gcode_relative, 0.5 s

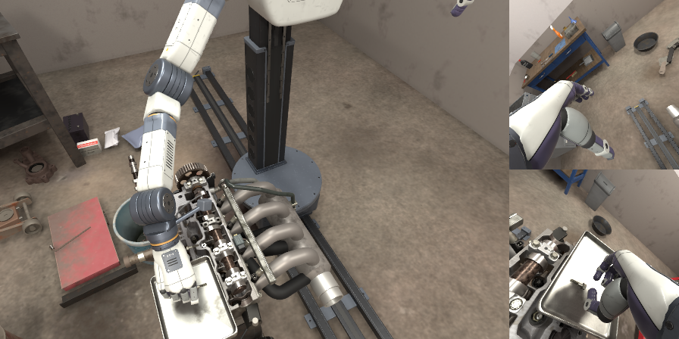R 584 -571 748, 0 0 -100, 100 -4 0, 7, tips 18 31 107, 18 62 108, 7 44 74, -10 40 66, -21 40 60. L 625 -13 1258, 0 0 -100, -100 0 0, 96, tips 15 12 123, 21 -106 124, 4 -106 125, -13 -107 122, -28 -104 102. Base. Camera 920 -563 1474, -61 29 -74, 44 90 -1

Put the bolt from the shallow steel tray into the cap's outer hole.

T1 G91 G1 X-0.1 Y3.9 Z-24.0 A0.0 B0.1 C0.8 S6.6
